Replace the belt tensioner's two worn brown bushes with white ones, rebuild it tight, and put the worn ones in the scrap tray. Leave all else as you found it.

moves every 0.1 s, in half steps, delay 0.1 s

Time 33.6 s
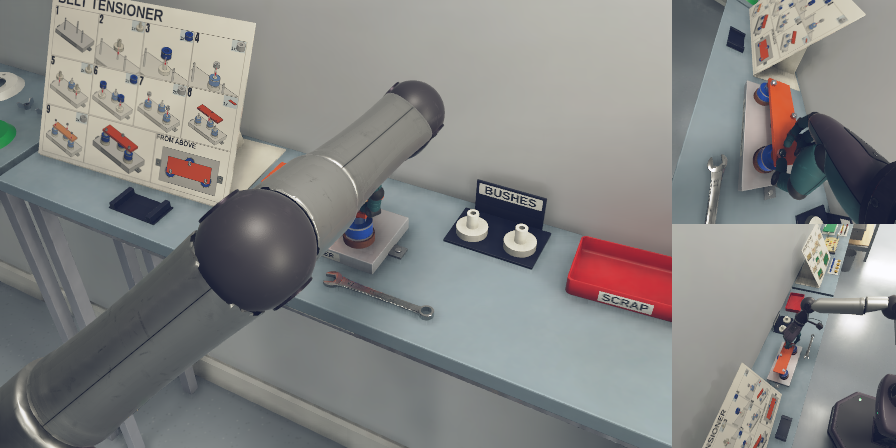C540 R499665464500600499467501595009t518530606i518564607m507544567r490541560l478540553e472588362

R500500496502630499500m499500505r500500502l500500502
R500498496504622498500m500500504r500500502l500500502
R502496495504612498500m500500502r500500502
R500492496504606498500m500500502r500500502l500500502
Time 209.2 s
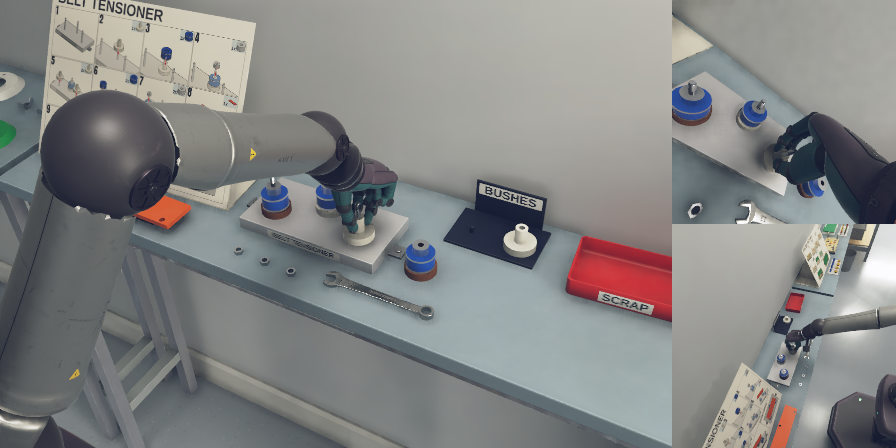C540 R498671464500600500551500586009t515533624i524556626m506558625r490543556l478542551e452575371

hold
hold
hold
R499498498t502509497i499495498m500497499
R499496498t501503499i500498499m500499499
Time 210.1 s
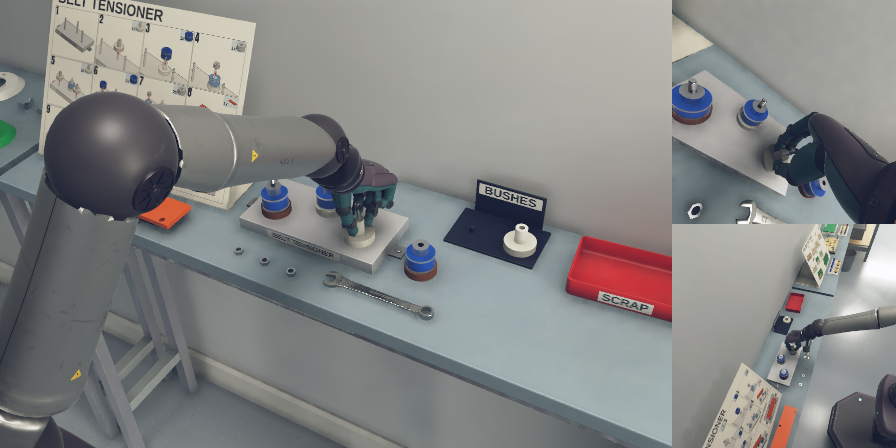C540 R498671464500600500551500586015t514530624i524559625m506561625r490543556l478542551e452575370

R499472498t501494500i500511500m500509500r500497504l500499503
R499464498i499506500m501505500r500498507l500499504
R499458498l500499502
R499460498r500500504l501498504
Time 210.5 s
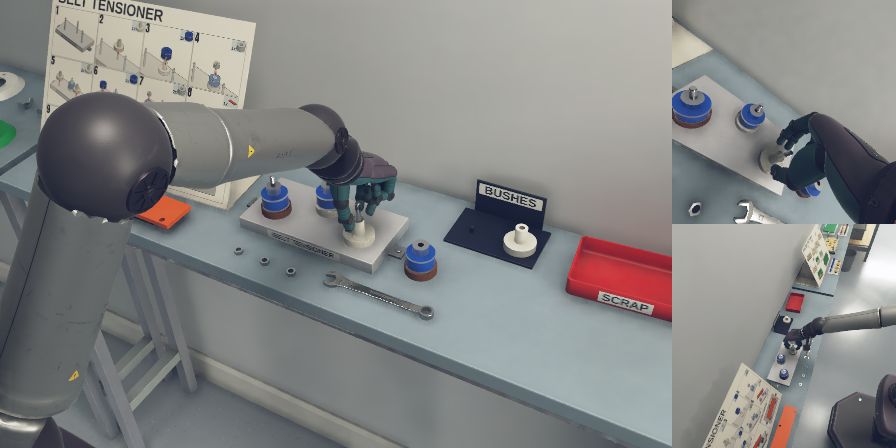C540 R498666464500600500551500586031t515524624i523569625m506569625r490540563l478540555e451574368

R499472498
R499484498r500500502
Rl500500502
hold
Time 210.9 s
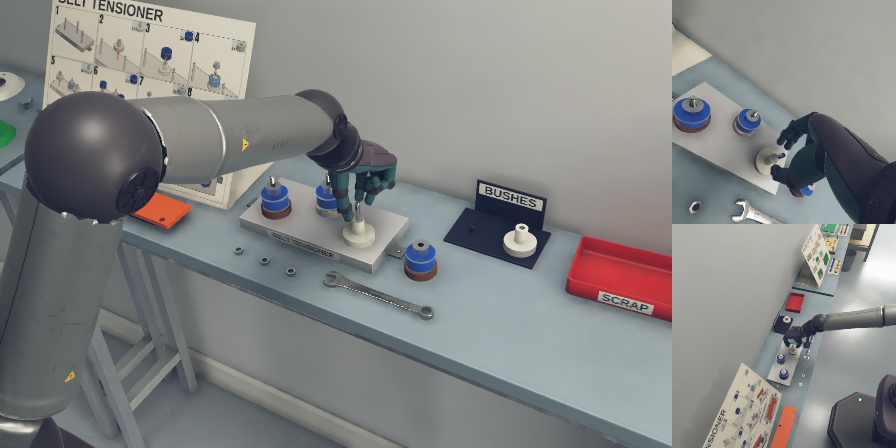C540 R498663464500600500551500586031t515524624i523569625m507569625r490540565l479539558e450573368

hold
R511474492t500494500i500506500m500506500
R526452481t500487500i500513500m500513500
R563450462
R591470442t500493500
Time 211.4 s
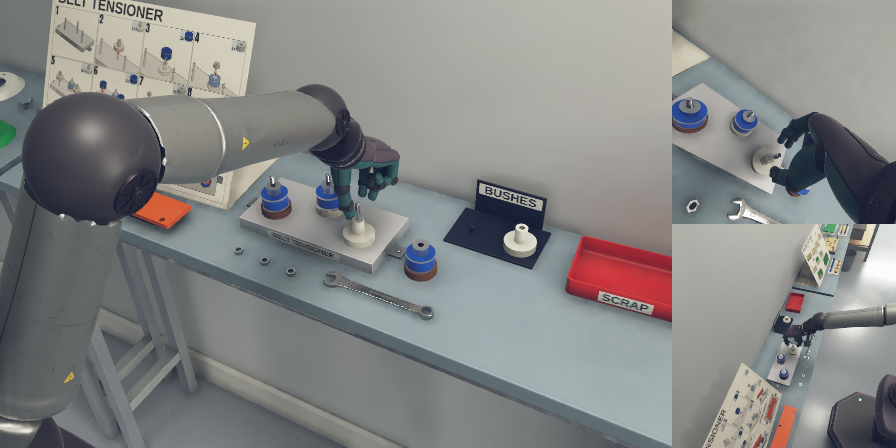C540 R501659463500600500551500586048t515516624i523578626m507578625r490540566l478539559e450573365

R609504433
R602532436
R571554455
R540562474e544528490
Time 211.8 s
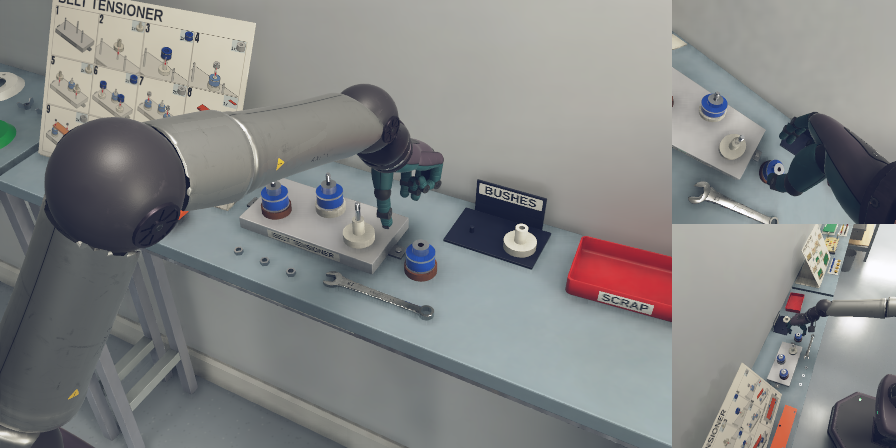C540 R517659453499600500551500586056t515511624i523582625m507582625r490540566l478539559e458577360

R516548487
hold
hold
hold
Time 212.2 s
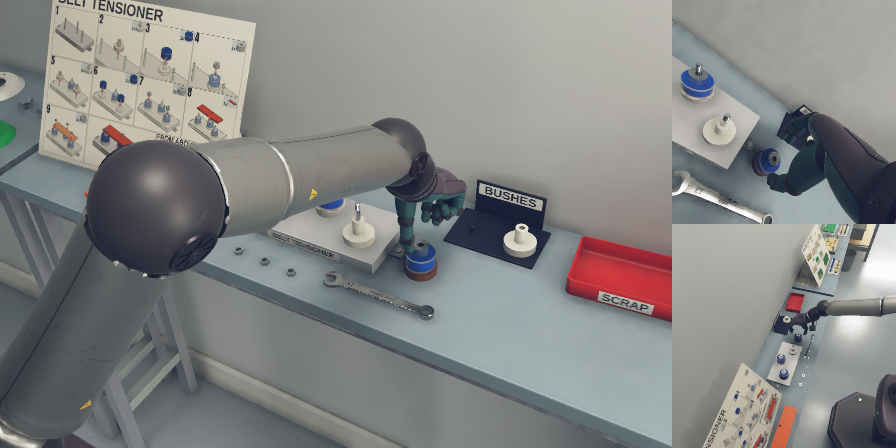C540 R520666451500600500551500586056t515511624i523582625m507582625r490540566l478539559e462579359

hold
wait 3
R499516498
R499534498
R499548498
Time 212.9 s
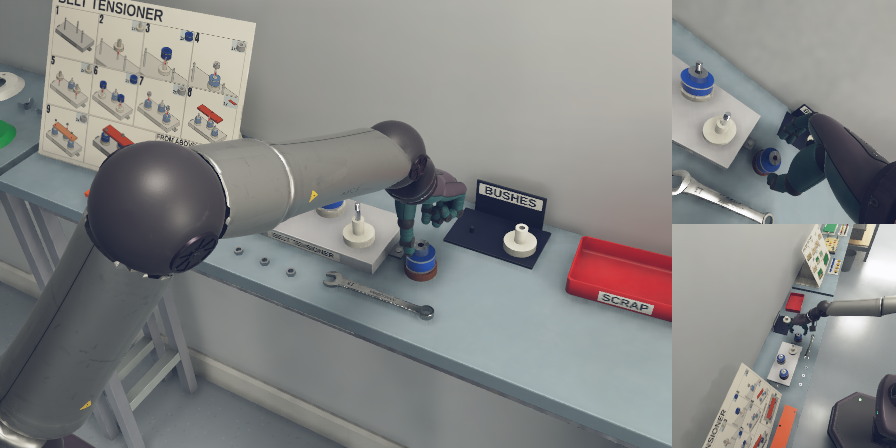C540 R520667451500600500551500586056t515511624i523582625m507582625r490540566l478539559e462579359

R497548499
R497540499
R496532497
hold
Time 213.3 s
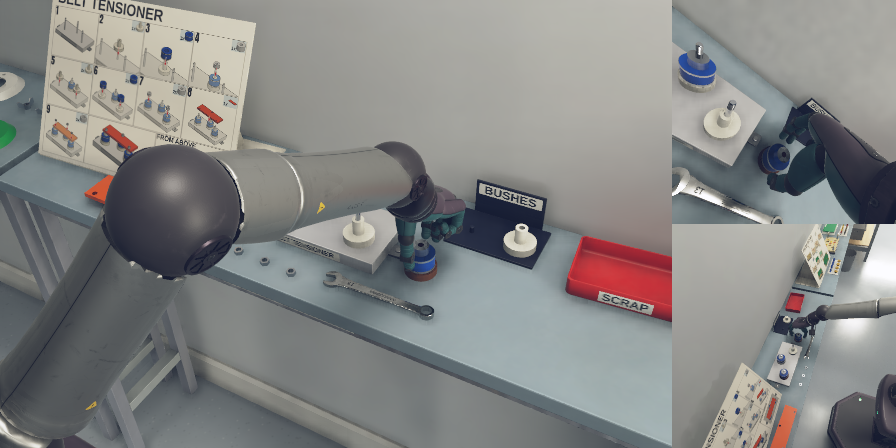C540 R520675451500600500551500586056t515511624i523582625m507582625r490540566l478539559e465582361

R499508498
hold
hold
hold
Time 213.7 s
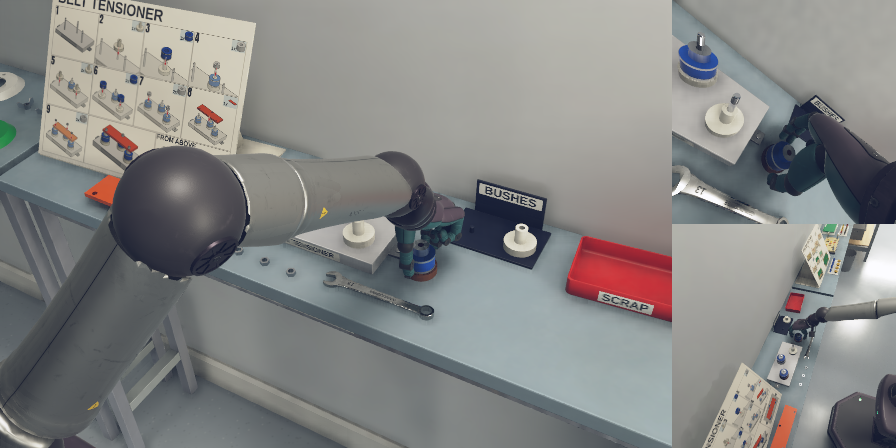C540 R520677451500600500551500586056t515511624i523582625m507582625r490540566l478539559e465582362

Rt500506500i500495500m500495500
hold
Ri500495500m500495500
Rt500504500i500495500m500495500
Rt500504500i500495500m500495500
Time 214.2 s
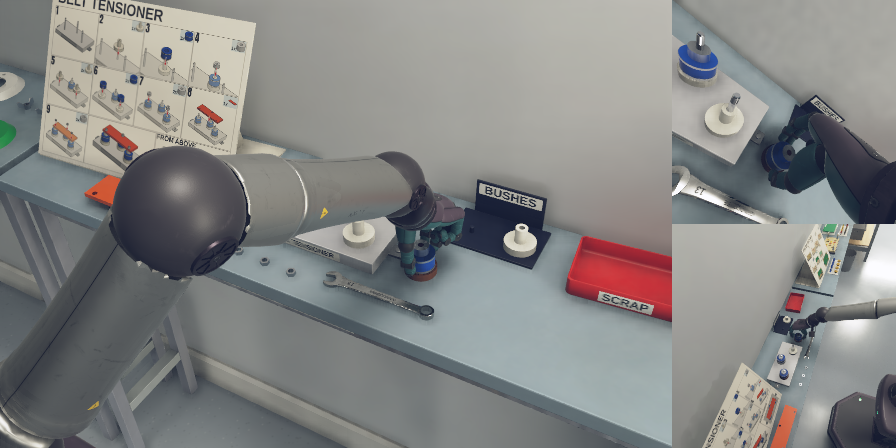C540 R520677451500600500551500586045t515517624i523577626m507577625r490540566l478539559e465582362

Rt500504500i500495500m500495500
Rt500504500i500495500m500495500
Rt500504500i500495500m500495500
Rt500499500i501500500m500498500
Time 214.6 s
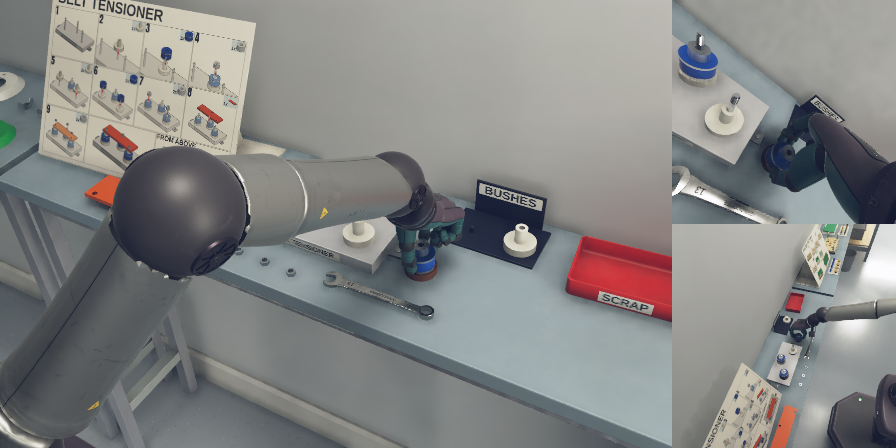C540 R520677451500600500551500586037t515520625i523572626m507572625r490540566l478539559e465582362

Rt501512498i500495499m500495499r500500499l501500499
Rt502524494i499489497m499490496r500500497l501500497
Rt503533489i498485495m499486494
Rt502530490i498485496m499485494r500500497l501501497
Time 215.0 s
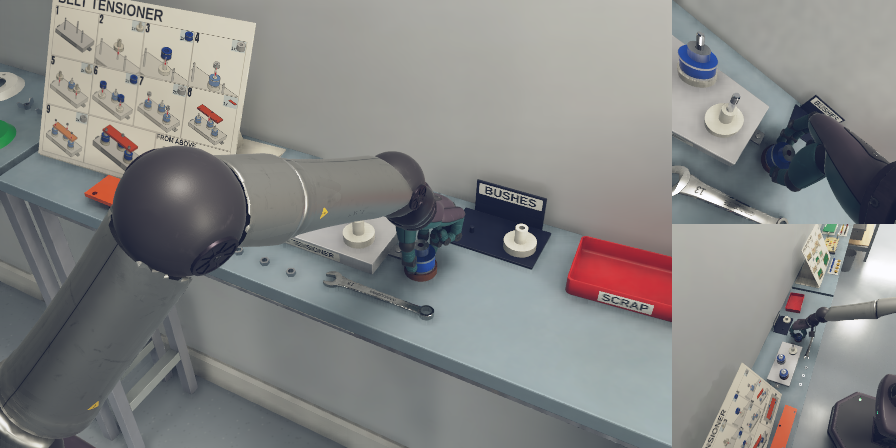C540 R520677451500600500551500586032t516522624i524570625m506570625r490540564l479539557e465582362

R499494498t502531490i498484496m500484494r500500497l501501498
R499488498l501501498
R499482498r500500497l500500498
R497476499
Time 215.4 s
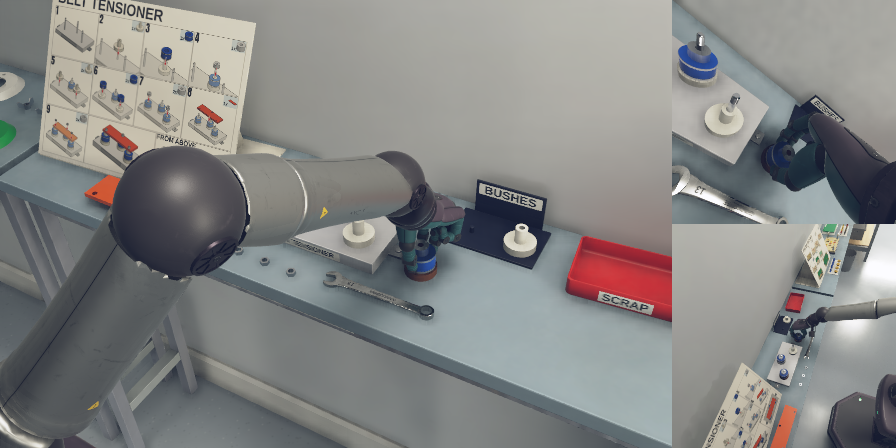C540 R520677451500600500551500586032t516523624i524569625m506570625r490540561l479540555e465582361

R497468499r500501497l500500498
R497460499
R499456498
R499456498r500501498l500501499
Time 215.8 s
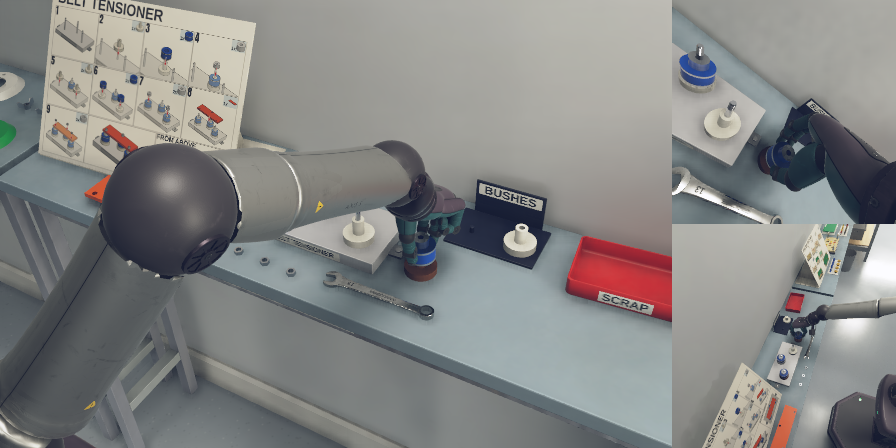C540 R520672451500600500551500586032t515523624i524569625m506570625r490541558l479540552e463580360

R499468498
hold
Rr500501499l500501499
hold
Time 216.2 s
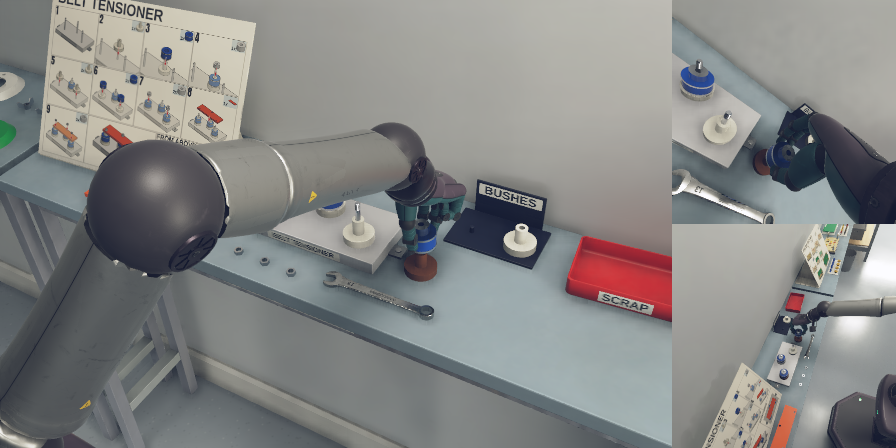C540 R520667451500600500551500586032t515523624i524569625m506570625r490542556l478541551e462579360

hold
R499482498
R497466499
R494448501
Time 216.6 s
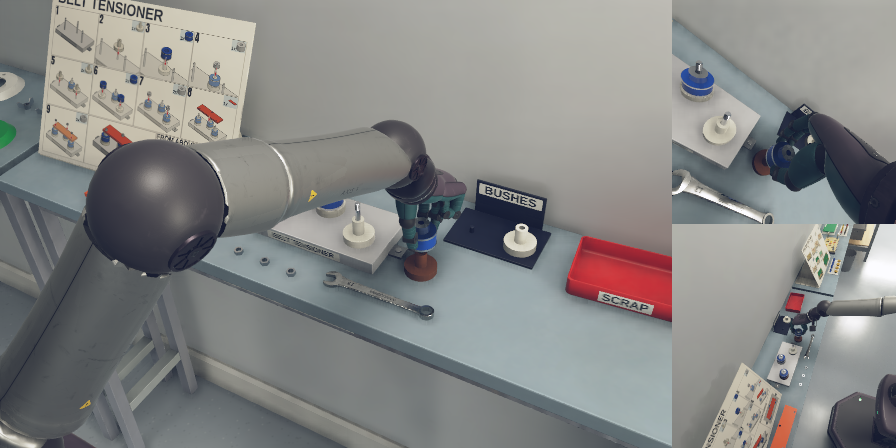C540 R520666451500600500551500586032t515523624i524569625m506570625r490542556l478542551e462579359

R485438506
R465440519
R443450533
R424468545
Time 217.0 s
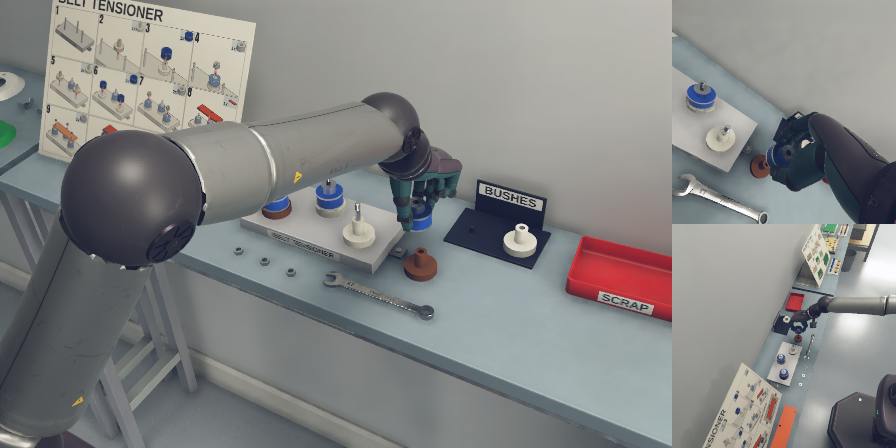C540 R518657452500600500551500586032t515523624i524569625m506570625r490542556l478542551e458576359

R416484547
R420494545e465484523
R426496540e470488520
R442502531
